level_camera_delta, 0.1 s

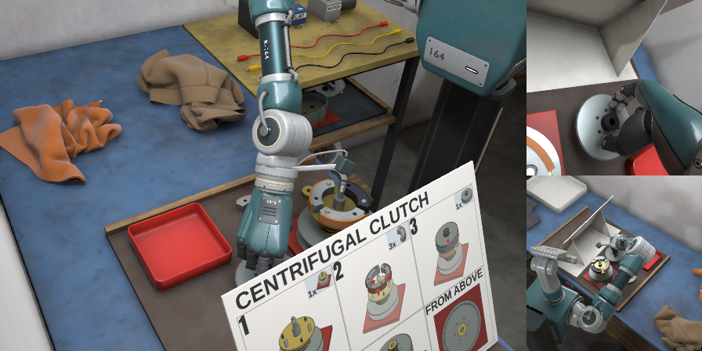R 56 683 550, 1 100 0, -19 0 -98, 48, tips 15 15 124, 24 78 125, 7 78 125, -10 41 63, -22 40 56. Base. Camera 743, 4 66 75, 100 -6 0

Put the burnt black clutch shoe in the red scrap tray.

R500489500500499500499t500500500i500500500m499500500r500500502l500500501 B500500500
